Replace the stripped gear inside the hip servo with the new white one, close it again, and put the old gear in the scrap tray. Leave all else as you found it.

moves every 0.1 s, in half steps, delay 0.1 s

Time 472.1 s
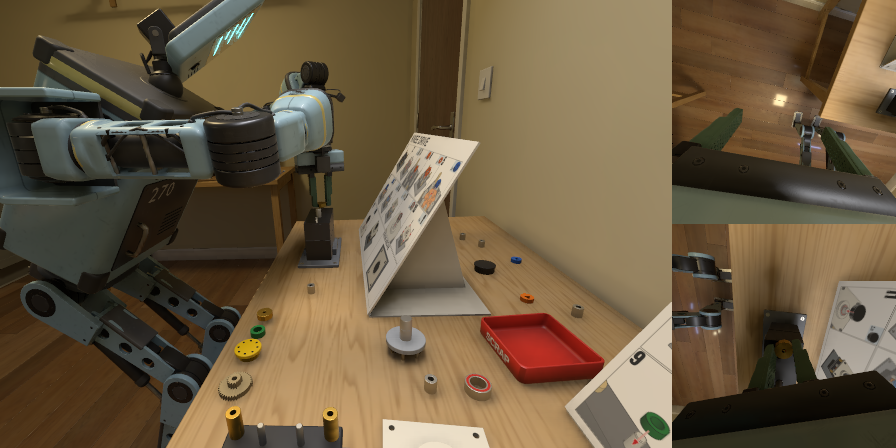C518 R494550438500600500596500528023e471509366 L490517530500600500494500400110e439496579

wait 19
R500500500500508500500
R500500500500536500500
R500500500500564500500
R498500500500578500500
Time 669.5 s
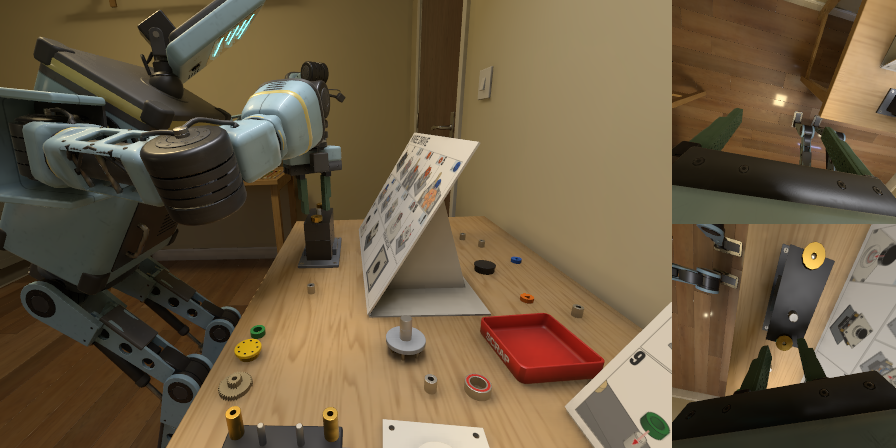C518 R492544410500600500589500545037e463512342 L490517530500600500494500400110e440496578

R485484454500512500500e470452451
R479496441500514500500e458458439
R475500433500514500500e454470440
R474504428500516502500e450492438
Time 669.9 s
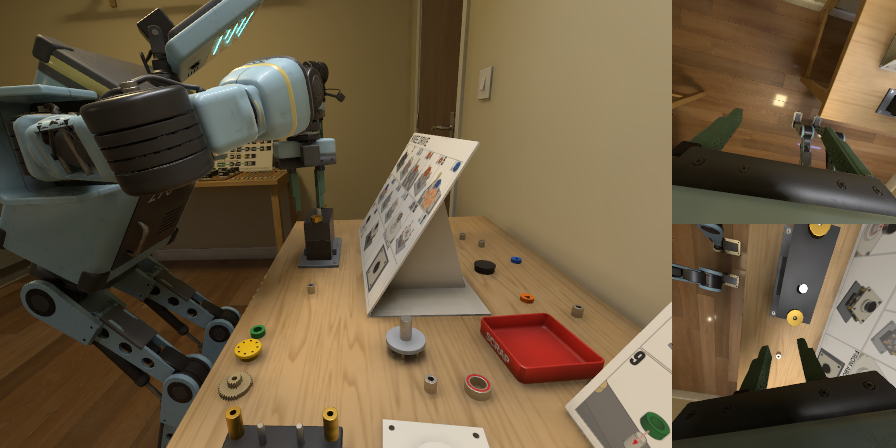C518 R489542400501600500593499537037e457504334 L490517530500600500494500400110e439495579

R475504423500518502500
R474506419500518500500
R473514420500518500500
R473518420500518500500
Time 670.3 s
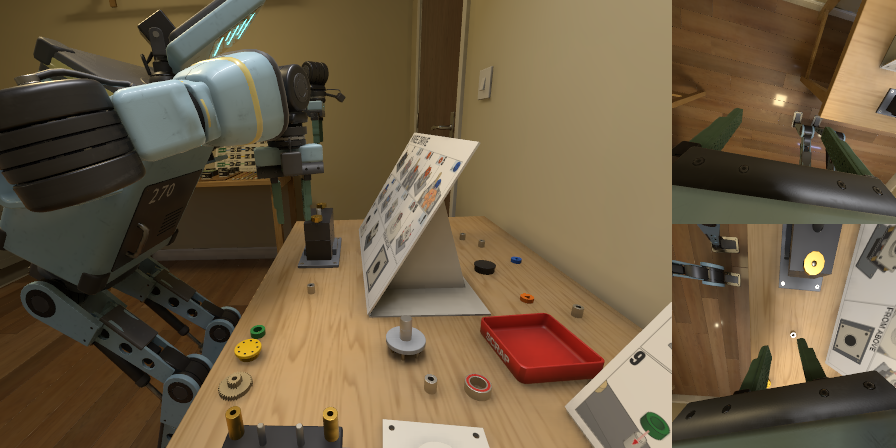C518 R483544383501600500597499524037e445504320 L490517530500600500494500400110e440496578

R473522420500518500500
R473522420498520500500
R473524420498520502500
R475526423500518500500e424500466
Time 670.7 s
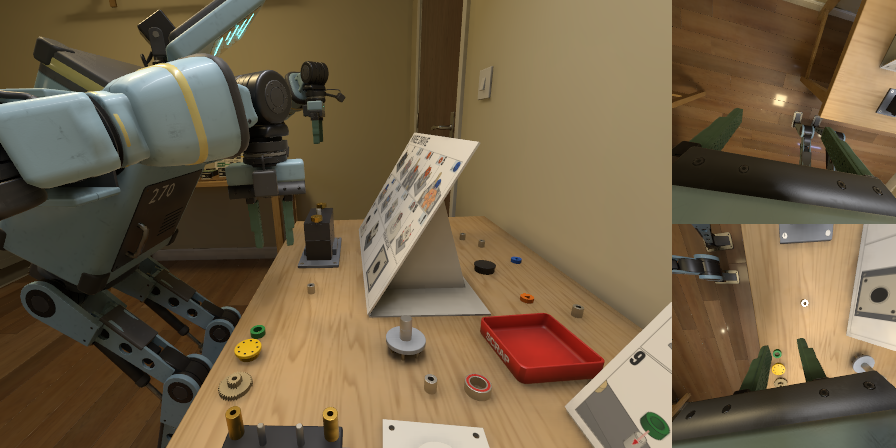C518 R477549363500600500600500508037e426507307 L490517530500600500494500400110e440496578

R476530429500516500500
R479540443500516500500
R486552458500516500500
R494558477
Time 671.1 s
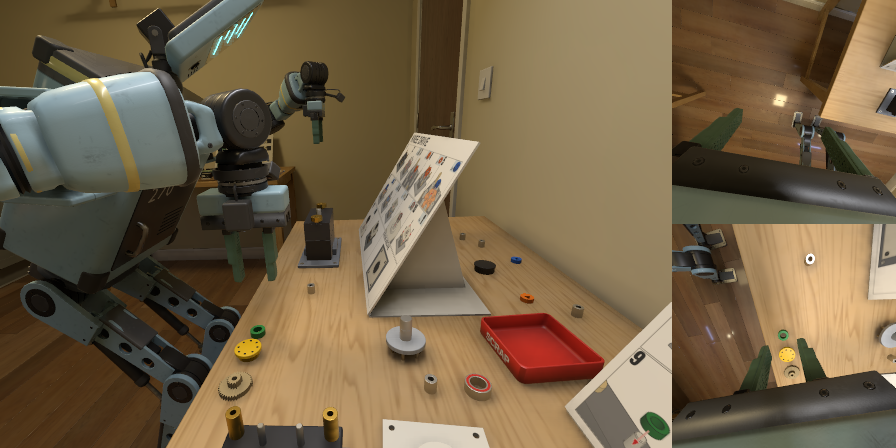C518 R473556351500600500600500497037e415507302 L489517530500600500494500400110e439496579

R496560491500504500500
R498556498
R500548502
R500536502
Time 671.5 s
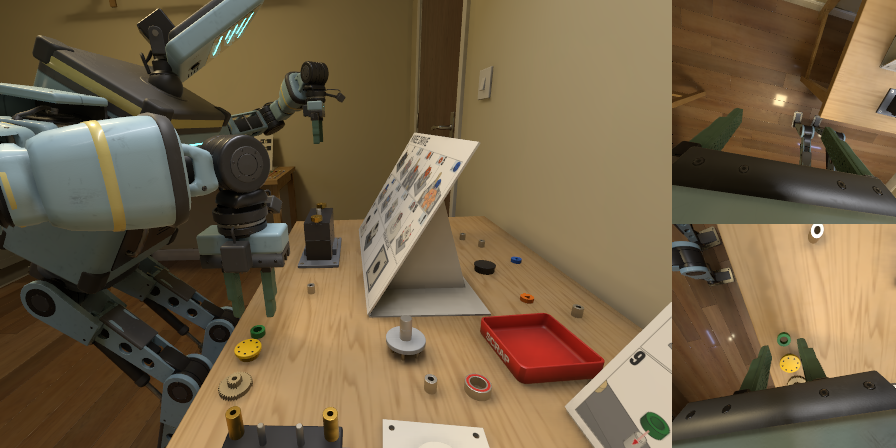C518 R472570349500600500600500494037e411511302 L489517530500600500494500400110e439496579

R500526500
R500516500
hold
hold
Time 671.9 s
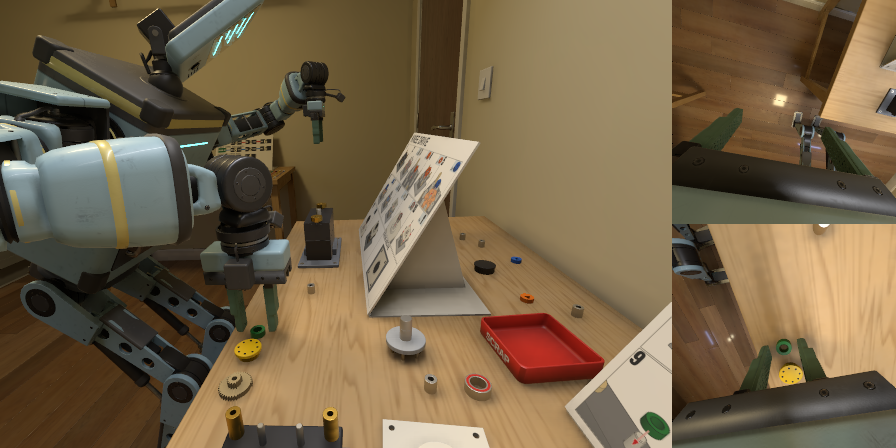C518 R472574349500600500600500494037e412512302 L490517530500600500494500400110e439496579

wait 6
R500502498
R500504498
R500506498
R500506498
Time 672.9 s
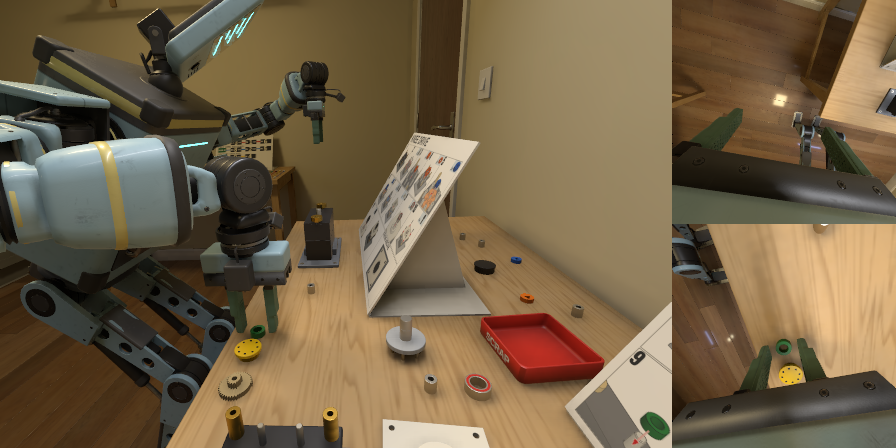C518 R472574349500600500600500494037e411512302 L490517530500600500494500400110e439496579

R500506498
R500506500
hold
hold
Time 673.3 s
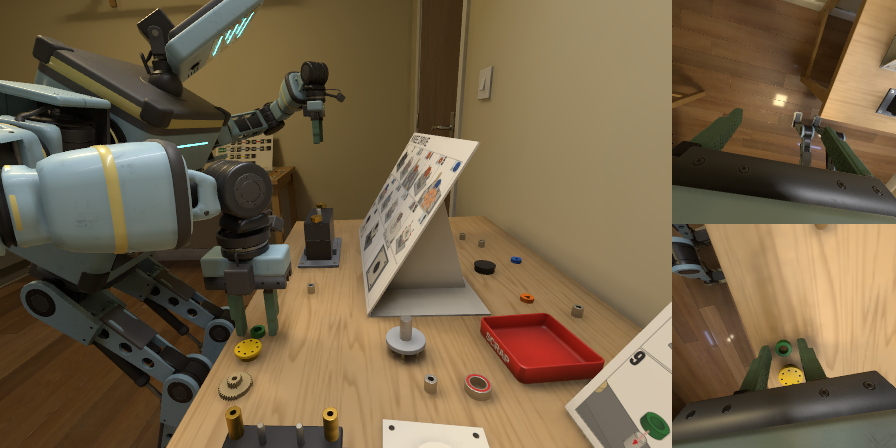C518 R472575349500600500600500494037e411512302 L490517530500600500494500400110e439496579

hold
R500500500500500500494
hold
R500500500500500500494
R500500500498500500494
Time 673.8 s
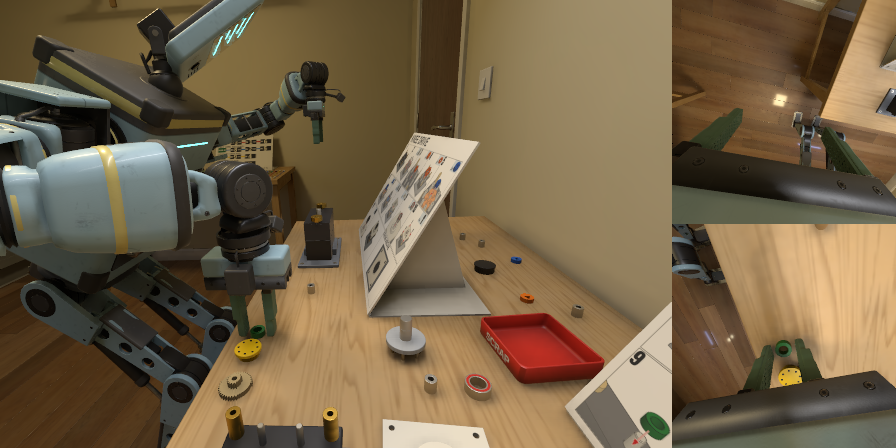C518 R472575349500600500600500494029e411512302 L490517530500600500494500400110e439496579

R500500500498500500494
R500500500500500500494
R500500500502500500494
hold
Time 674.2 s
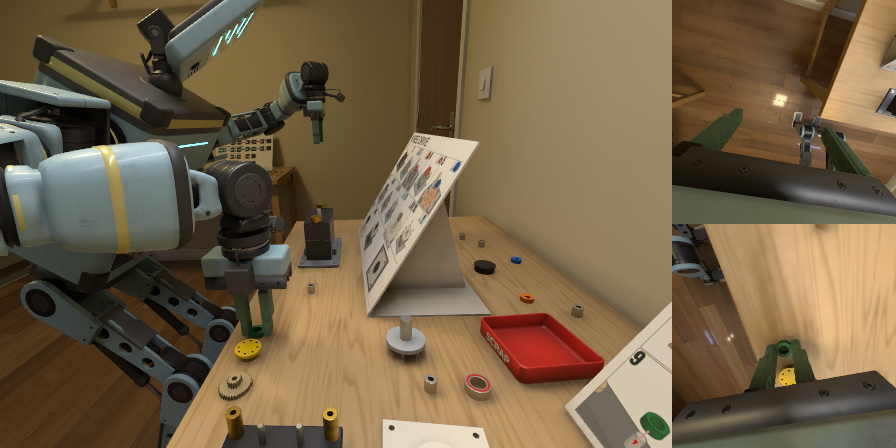C518 R472575349500600500600500494021e411512302 L490517530500600500494500400110e439496579

hold
R500500500498500500494
hold
R500500500500500500500
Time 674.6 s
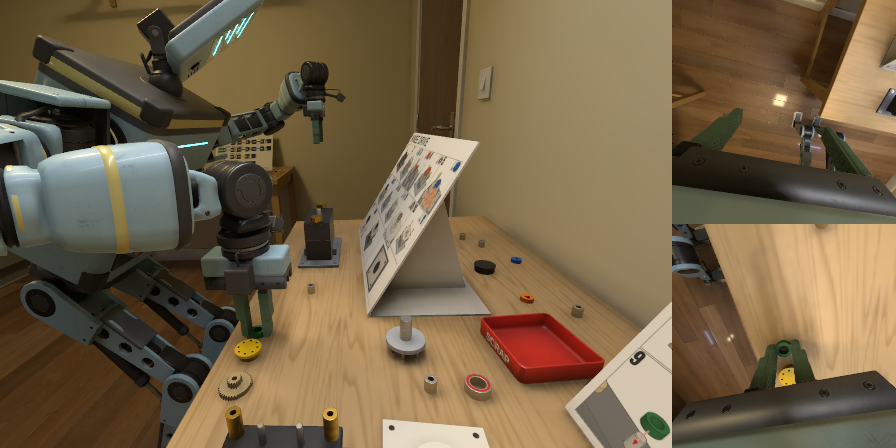C518 R472575349500600499600500494021e412512302 L490517530500600500494500400110e439496579

hold
R500496500
R498488500
R498478500
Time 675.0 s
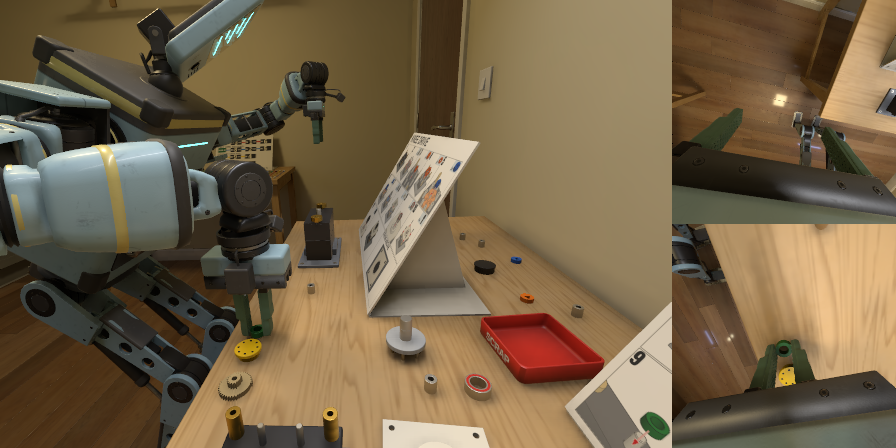C518 R472574349500600500600500494021e411512302 L490517530500600500494500400110e439496579

R500470500
R500464500
R502460500
R502456500
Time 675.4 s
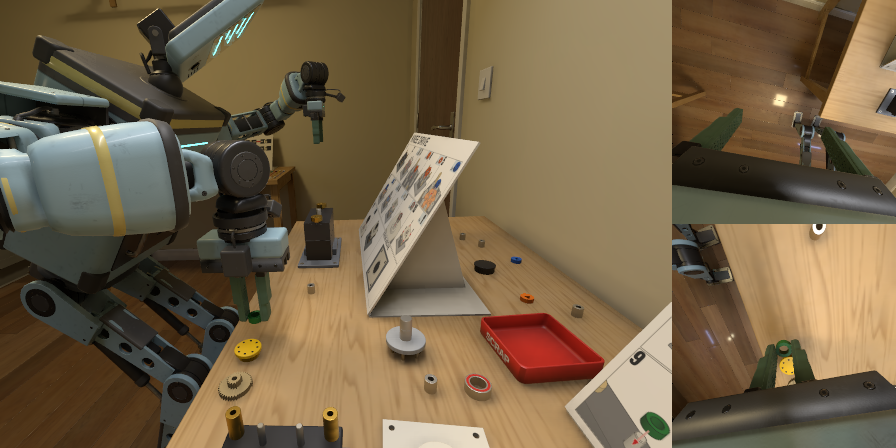C518 R472568349500600500600500494021e411511301 L490517530500600500494500400110e439496579

R502450500
R500446500
R498444502
R501442508
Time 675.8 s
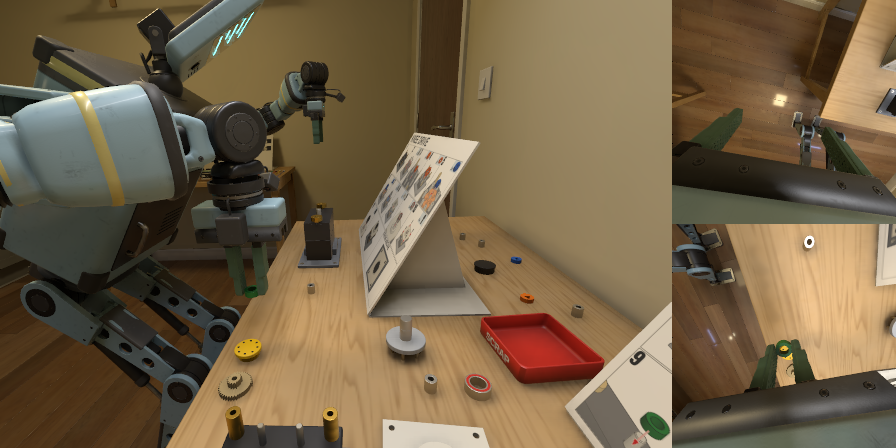C518 R472557349501600500600499494021e411509301 L490517530500600500494500400110e439496579

R505440515
R508448529
R513462546e548486515
R517474560
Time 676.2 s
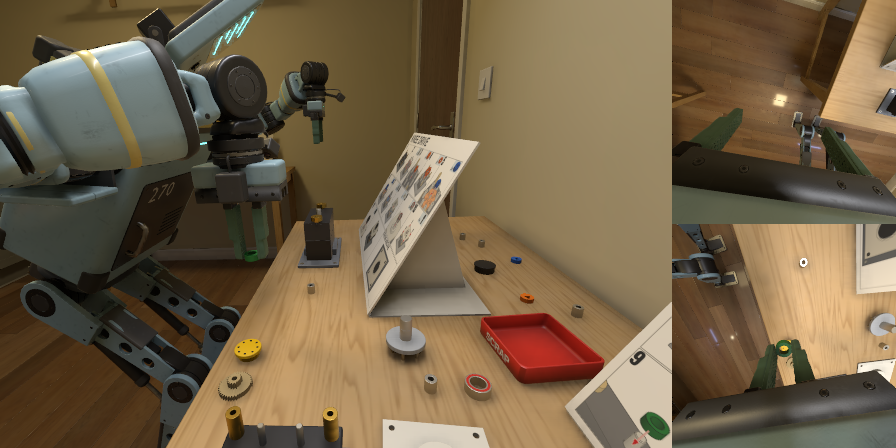C518 R473545354501600500600499494021e416507303 L489517530500600500494500400110e439496579

R521484567
R521492569
R522496571
R522496573
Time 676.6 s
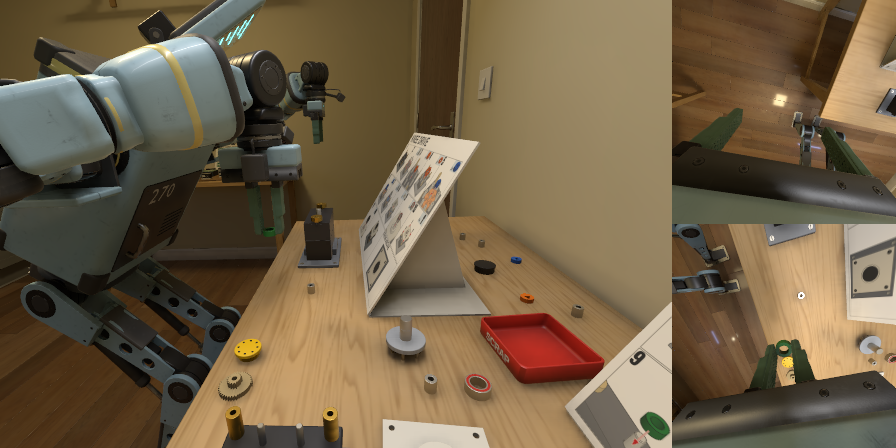C518 R477542368500600499600500494021e429505309 L490517530500600500494500400110e440496578

R522496571
R522496571
R522496571e556490546
R522496571
